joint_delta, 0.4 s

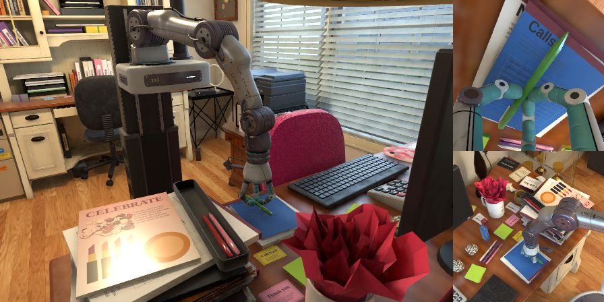R joints -16 90 62 27 -74, 473 120 40, 0 0 -100, -1 100 0, 5, tips 0 -15 111, 6 3 111, -6 3 111. Torso joints 805. Camera 1042 -287 465, -81 46 -36, 50 87 -3

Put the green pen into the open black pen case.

R500453548500500495t500505498i496498497m505497497
